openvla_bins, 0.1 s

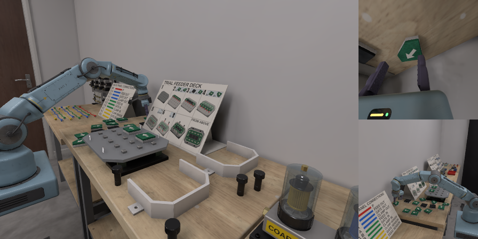R -207 -45 1191, 16 95 28, -23 -24 94, 63. Base. Camera 315, 2 -97 -26

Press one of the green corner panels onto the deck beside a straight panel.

131 129 131 128 128 128 223 128 128 128
